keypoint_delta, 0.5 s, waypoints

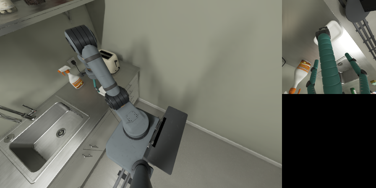R -359 665 518, -6 100 4, 86 8 -50, 128. Base. Camera 847, 0 84 54, 100 0 0

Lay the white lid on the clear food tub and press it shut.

R500498499501501499501500499
